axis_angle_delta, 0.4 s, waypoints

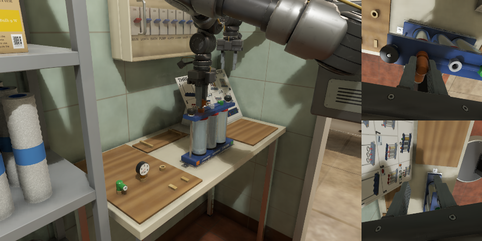R 578 -178 313, 0 0 -100, -96 -29 0, 41. L 509 128 223, -1 0 -100, -3 -100 0, 19. Base. Camera -16 883 481, 60 -73 -34, -77 -64 1

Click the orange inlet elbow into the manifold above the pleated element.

right position: 0.0 0.0 0.0; rotation: -0.28 -0.23 -0.93 0.2
left position: 0.0 -0.1 -1.0; rotation: 0.01 -0.73 0.68 0.9; gripper: 0.9
base: 0.0 0.0 0.1
